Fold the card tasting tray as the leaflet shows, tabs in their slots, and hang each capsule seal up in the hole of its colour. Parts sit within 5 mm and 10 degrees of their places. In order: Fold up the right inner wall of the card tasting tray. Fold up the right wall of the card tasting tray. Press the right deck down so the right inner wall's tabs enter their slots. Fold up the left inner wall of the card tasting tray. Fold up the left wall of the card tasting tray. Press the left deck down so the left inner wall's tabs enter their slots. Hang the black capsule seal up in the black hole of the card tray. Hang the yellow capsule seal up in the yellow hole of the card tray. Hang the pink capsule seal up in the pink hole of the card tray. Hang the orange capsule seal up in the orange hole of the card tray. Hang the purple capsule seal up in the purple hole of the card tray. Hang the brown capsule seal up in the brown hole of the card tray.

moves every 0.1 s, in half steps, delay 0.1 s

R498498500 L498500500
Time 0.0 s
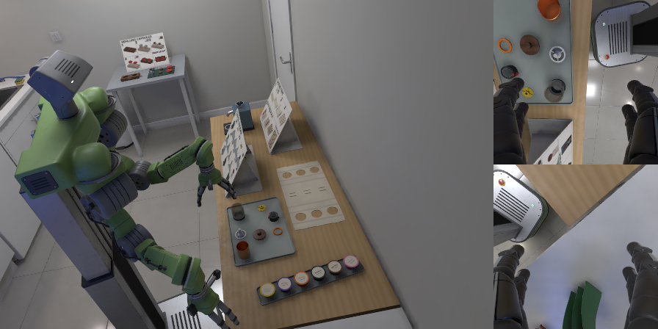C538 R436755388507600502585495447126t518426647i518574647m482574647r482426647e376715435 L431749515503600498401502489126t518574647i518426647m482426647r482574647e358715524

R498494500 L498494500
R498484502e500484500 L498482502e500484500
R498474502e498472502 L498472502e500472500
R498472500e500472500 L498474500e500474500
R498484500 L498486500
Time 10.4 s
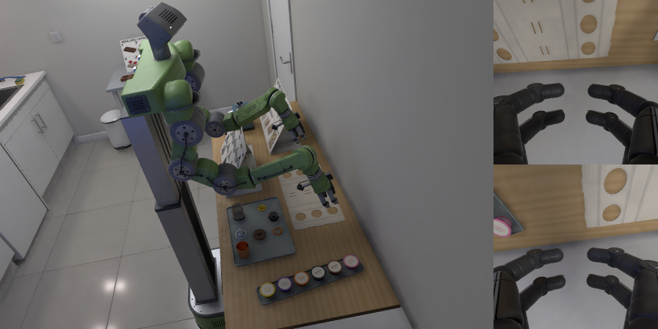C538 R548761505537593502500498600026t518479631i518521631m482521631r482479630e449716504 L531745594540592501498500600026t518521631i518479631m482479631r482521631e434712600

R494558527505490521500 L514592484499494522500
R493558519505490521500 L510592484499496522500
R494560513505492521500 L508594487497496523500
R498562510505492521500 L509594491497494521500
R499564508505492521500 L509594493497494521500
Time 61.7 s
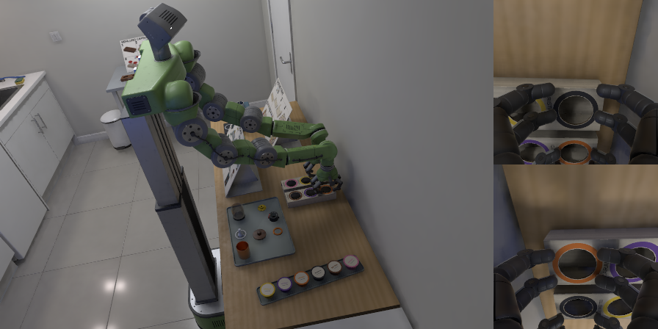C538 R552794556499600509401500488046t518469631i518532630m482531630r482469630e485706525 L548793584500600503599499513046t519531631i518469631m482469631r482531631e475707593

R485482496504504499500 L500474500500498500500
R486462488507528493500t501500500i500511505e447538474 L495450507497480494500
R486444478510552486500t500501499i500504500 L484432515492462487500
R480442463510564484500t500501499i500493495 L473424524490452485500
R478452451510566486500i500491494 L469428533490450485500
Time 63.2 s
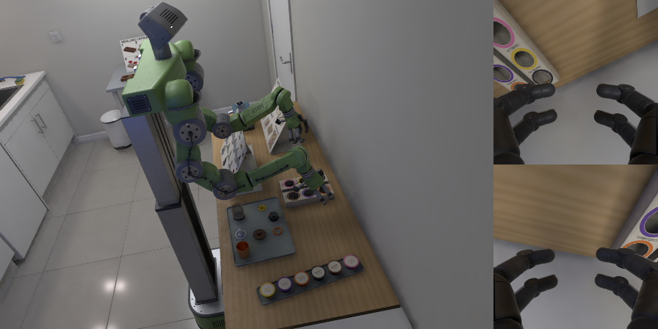C538 R543772521542591498478513597046t518469631i518531631m482531630r482469630e442725506 L532749608535594499534489593046t519531631i518469631m482469631r482531631e437717603

R484490438508566487500 L463448550490450485500
R484492438508566487500 L463450550490450485500
R486492435508566487500 L463450550490450485500
R487492439508560487500 L467454548492454487500
R490496463505538491500 L478472530495472493500
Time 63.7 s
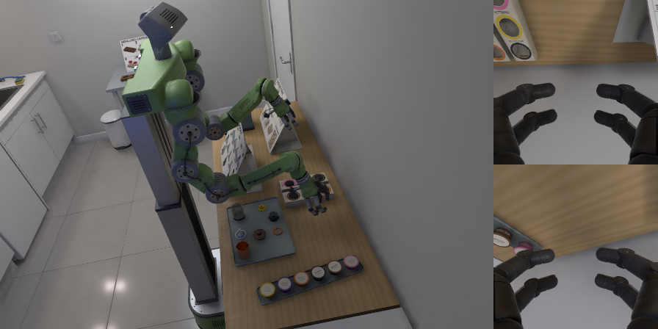C538 R540769503546586478539503592046t518469631i518531631m482531630r482469630e436727505 L523735621547588509487497599046t519531631i518469631m482469631r482531631e427718604

L491490509
R498500498498502500500 L498500500500498500500
R498500500
hold
R498498500
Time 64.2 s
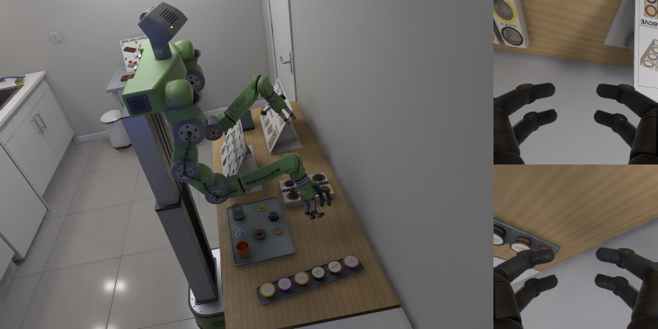C538 R539769498544585471554500584046t518469631i518531631m482531630r482469630e436727505 L520731625549586513475500597046t519531631i518469631m482469631r482531631e426718603

hold
L496498499
R496498499 L494498501
L496498501
hold
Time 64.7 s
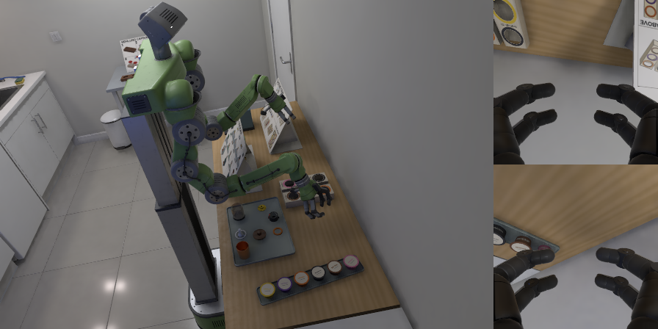C538 R539769498544585471554500584046t518469631i518531631m482531630r482469630e435727505 L520731625549586513475500597046t519531631i518469631m482469631r482531631e425718603

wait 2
Rt500497504i500504504m500503504r500496504
Rt500487510i500515512m500515512r500485512
Rt500474515i500530516m500530516r500470516
Rt500467511i500532511m500532511r500468511
Rt500474505i500525504m500525504r500475504
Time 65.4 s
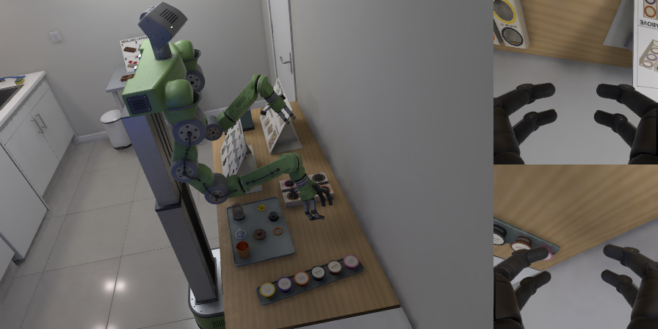C538 R539769498544585471554500584077t518455642i518548643m482548643r482452643e435727505 L520731625549586513475500597046t519531631i518469631m482469631r482531631e425718603

Rt500484500i500514500m500514500r500486500
hold
hold
R489508457t500502500i500498500m500498500r500502500
R481516414t500511500i500492500m500492500r500508500
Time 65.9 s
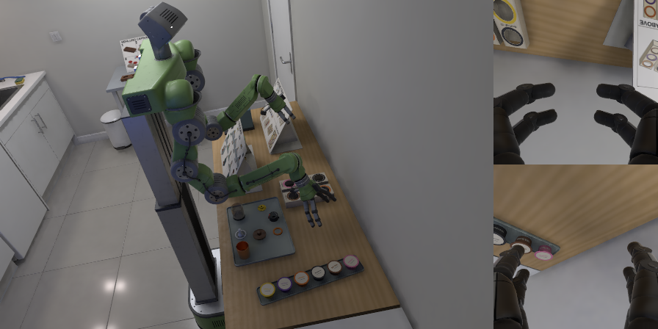C538 R539769497545585471554500584126t518427647i518574647m482574647r482426647e435727505 L520731625549586513475500597046t519531631i518469631m482469631r482531631e425718603

R476520396t500512500i500488500m500488500r500512500
R476520396t500510500i500490500m500489500r500511500
R476522396t500506500i500490500m500489500r500511500
R476522398t500505500i500490500m500489500r500511500
R476526400t500504500i500490500m500489500r500511500
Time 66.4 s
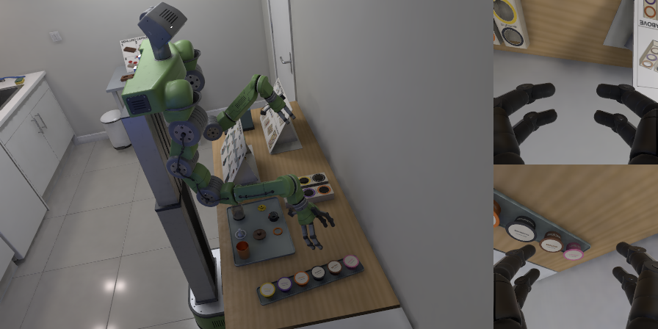C538 R533775469545585472554499584101t518442647i518558647m482558647r482442647e430728503 L520731625549586513475500597046t519531631i518469631m482469631r482531631e425718603

R476530400t500505500i500490500m500490500r500510500
R477536406t500507500i500497500m500496500r500504500
R479542418t500508500i500497500m500497500r500503500
R486526450t500499500i500497500m500496500r500504500
R495508483t500505500i500484499m500484499r500516499
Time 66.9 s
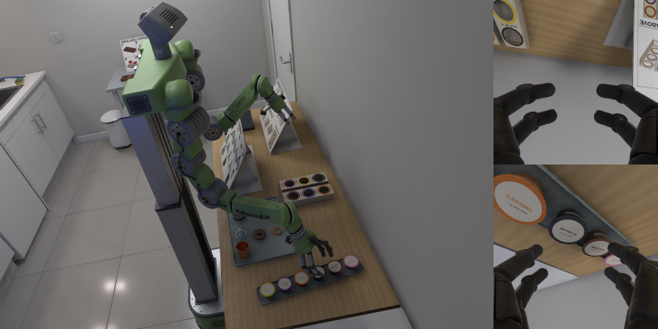C538 R527785445545585472554499584081t518451647i518549647m482547647r482453647e432730501 L520731625549586513475500597046t519531631i518469631m482469631r482531631e425718603

Rt500502500i500498500m500499500r500501500
Rt500507499i500495499m500496499r500504499
Rt500501500i500506500m500507500r500493500
Rm500505500r500495500
hold
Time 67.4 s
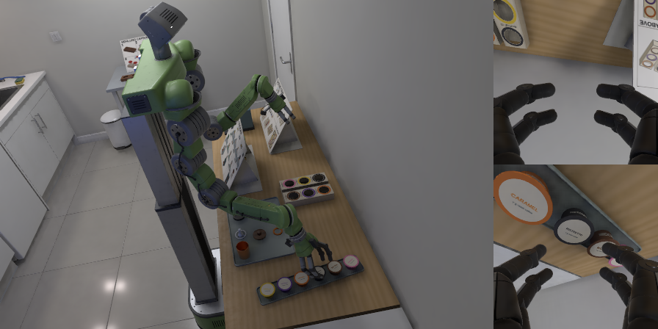C538 R527785444545585471554500584072t518455647i518543647m482542647r482458647e433730501 L520731625549586513475500597046t519531631i518469631m482469631r482531631e425718603

R498500502
hold
Rm500501500
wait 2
R496516499
R494532499
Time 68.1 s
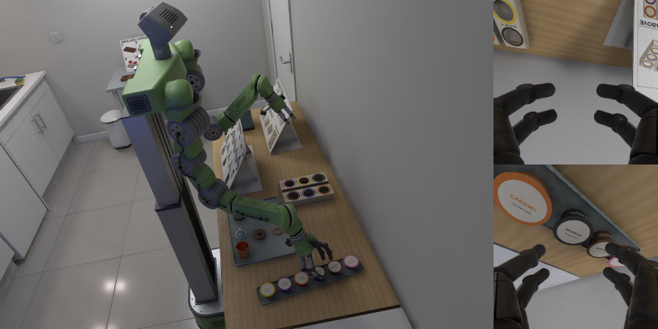C538 R527785445544585471554500584076t518454647i518546647m482546647r482455647e433730501 L520731625549586513475500597046t519531631i518469631m482469631r482531631e425718603

R494532499
R498522500
R498514500
hold
hold
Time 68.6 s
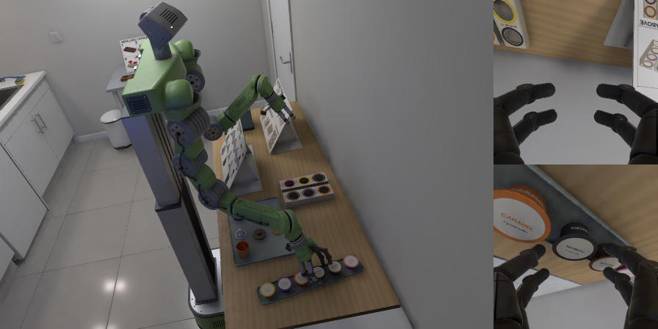C538 R527792444544585472554500584076t518454647i518546647m482546647r482455647e433731501 L520731625549586513475500597046t519531631i518469631m482469631r482531631e425718603

hold
R498496500
hold
R498496500
hold
hold
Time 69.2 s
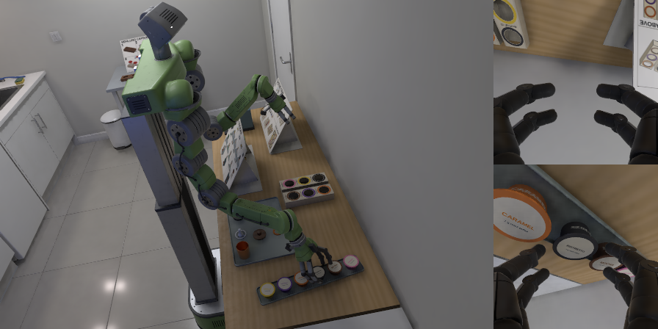C538 R527792444545585471554500584076t518454647i518546647m482546647r482455647e433731501 L520731625549586513475500597046t519531631i518469631m482469631r482531631e425718603

hold
Rt500505500i500495500m500495500r500505500
Rt500511500i500490500m500489500r500511500
Rt500511500i500489500m500488500r500512500
Rt500502499i500496499m500496499r500504499
Rt500502499i500495499m500496499r500505499
Rt500503499i500495499m500496499
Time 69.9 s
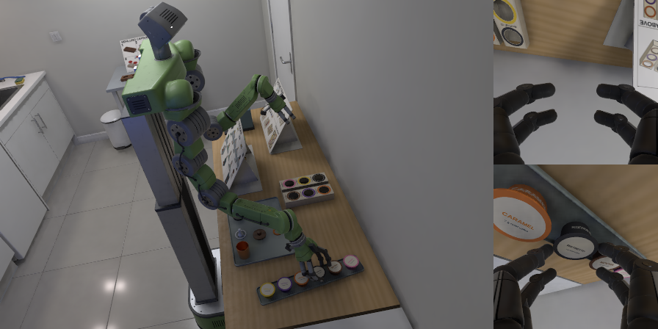C538 R527792444544585471554500584057t518463647i518536647m482536646r482465646e433731501 L520731625549586513475500597046t519531631i518469631m482469631r482531631e425718603

R498494500m500496500r500504500
R498488500
R498478500
R498468500
R501456518500496500500
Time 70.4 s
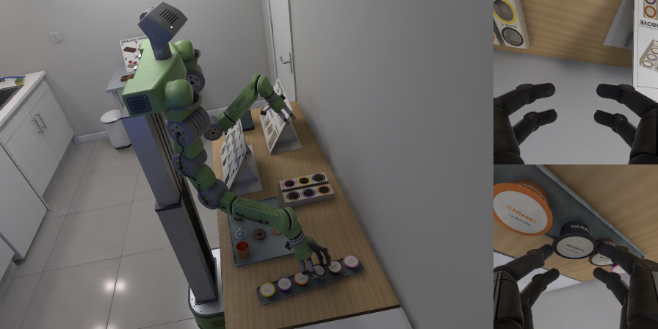C538 R527788444544585471554500584054t518464646i518535646m482532646r482469646e432730501 L520731625549586513475500597046t519531631i518469631m482469631r482531631e425718603

R508446549500488500500
R510450577500482500500
R515462595500480500500
R516476603500480500500
R517484607502480500500
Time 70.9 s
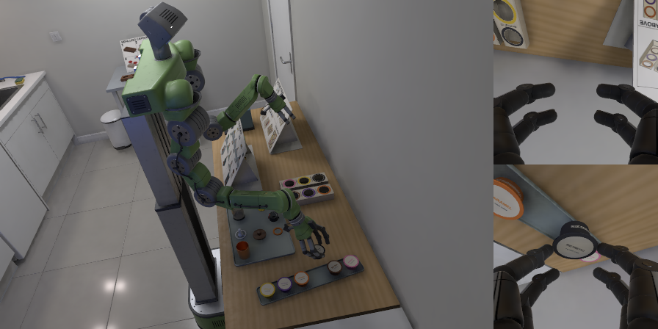C538 R530777462548585477543501590054t518464646i518535646m482531646r482469646e428729503 L520731625549586513475500597046t519531631i518469631m482469631r482531631e425718603

R519488606502480500500
R516492605502480500500
R517494607502480500500
R517496607502480500500
R517498607502480500500
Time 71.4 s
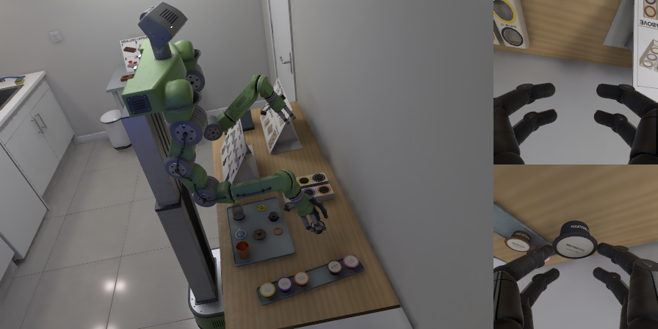C538 R535774491551585486527500596054t518465646i518535646m482531646r482469646e426729504 L520731625549586513475500597046t519531631i518469631m482469631r482531631e426718603

R517500607502480500500
R517500607502478498500
R517500607502478498500
R517502607502480500500
R517502607502480500500
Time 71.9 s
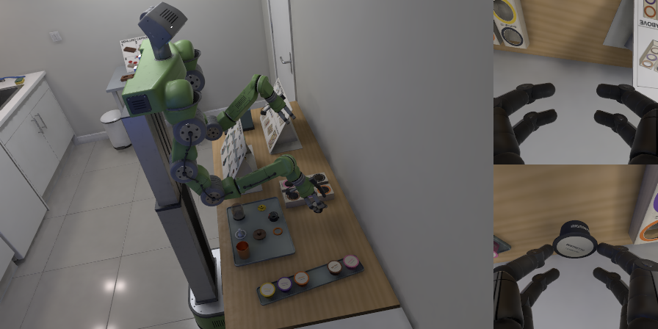C538 R540774520553585495508500600054t518465646i518535646m482531646r482469646e431729504 L520731625549586513475500597046t519531631i518469631m482469631r482531631e425718603

R517504607502480500500
R519504606502478500500
R518504604502478500500t500503500i500497500m500499500r500501500
R516506605502480500500t500501501i500501501m500502501r500498501
R517508607502480500500
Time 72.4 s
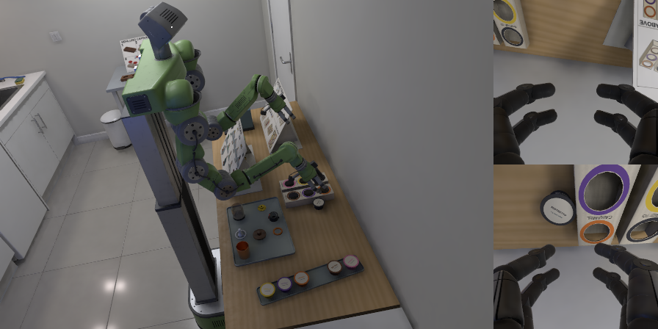C538 R545776548553585505490500600048t518467646i518532646m482531646r482469646e441728510 L520731625549586513475500597046t519531631i518469631m482469631r482531631e425718603

R517508607502480500500
R516512605502480502500r500499500
R516516603502480500500
R512514579502484500500
R504506538
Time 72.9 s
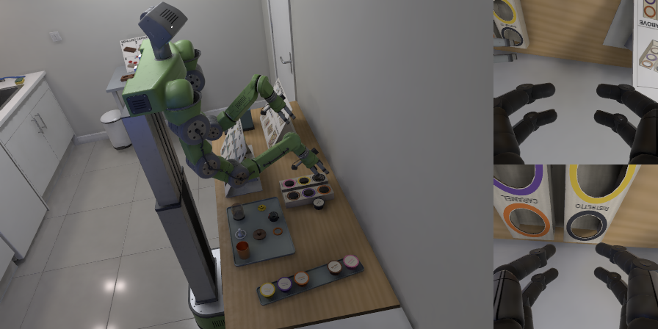C538 R550780578551585515472500596050t518467647i518533647m482533647r482467647e455724523 L520731626549586513475500597046t519531631i518469631m482469631r482531631e425718603

R499500508502496500500
hold
hold
R500498498500500500500
hold
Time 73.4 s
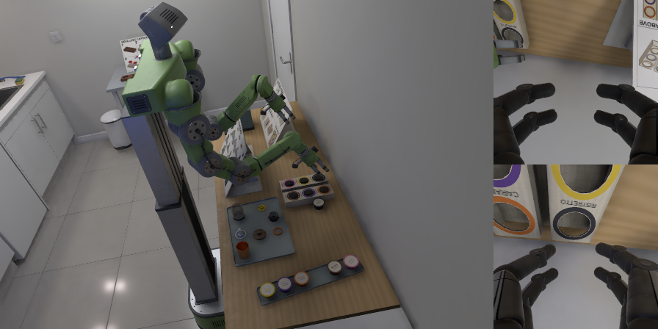C538 R550780579551585516471499596050t518467647i518533647m482533647r482467647e455724524 L520731625549586513475500597046t519531631i518469631m482469631r482531631e425718603

L500498498
L500498498
hold
hold
R494498485500516500500t500498500i500502500m500502500r500498500
R492498473500530502500t500492500i500507500m500508500r500492500
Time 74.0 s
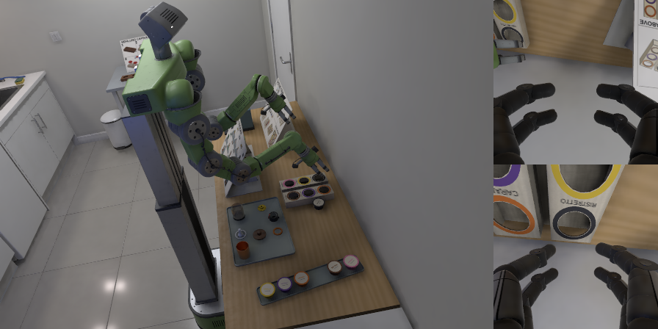C538 R550780579551585516471500596050t518467647i518533647m482533647r482467647e456724524 L520731625549586512475500597046t519531631i518469631m482469631r482531631e425718603

R491500469502534502500t500487500i500513500m500513500r500487500
R491500469502536502500
R491500469500536502500
R493498469500536502500
R493500467500536502500
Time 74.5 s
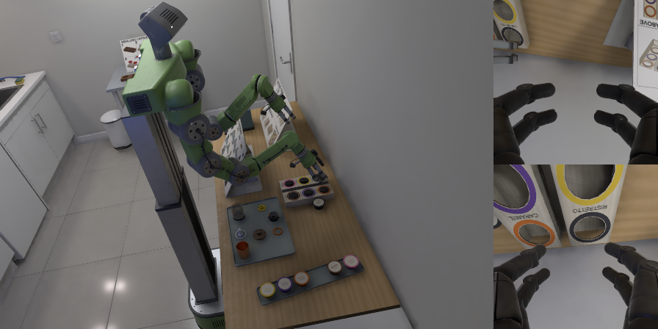C538 R548780571552585501501498600075t518455647i518545647m482545647r482455647e454724524 L520731625549586513475500597046t519531631i518469631m482469631r482531631e425718603

R491500469500536502500
R491500469500536502500
R491500469500536502500
R493500469500536502500
R493500469500536502500
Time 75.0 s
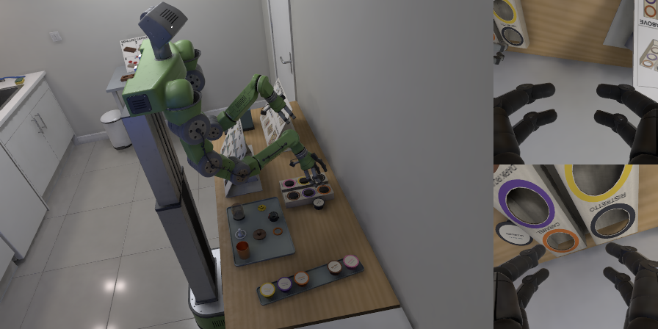C538 R546781562547587483538497593076t518454647i518546647m482546647r482454647e456724525 L520731625549586513475500597046t519531631i518469631m482469631r482531631e425718603

R491500469500536502500
R491500469500536502500
R493502469500536502500
R493502467500536502500
R493502469500536502500
